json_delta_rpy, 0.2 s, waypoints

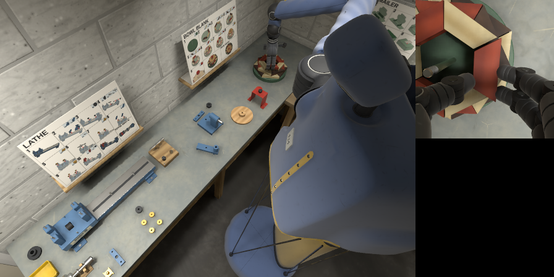R 70 -947 962, -12 0 -99, 3 100 0, 25, tips 0 -24 175, 15 24 178, -15 24 177. Base. Camera 370 380 2106, 4 -53 -84, -100 -8 0

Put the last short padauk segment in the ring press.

{"arm": {"position": {"x": -0.6, "y": -1.0, "z": -3.9}, "grip": 0.07, "thumb": {"thumb_x": 0.0, "thumb_y": 26.1, "thumb_z": -11.0}, "index": {"index_x": 0.0, "index_y": -22.2, "index_z": -8.8}, "middle": {"middle_x": 0.0, "middle_y": -22.3, "middle_z": -8.6}}}
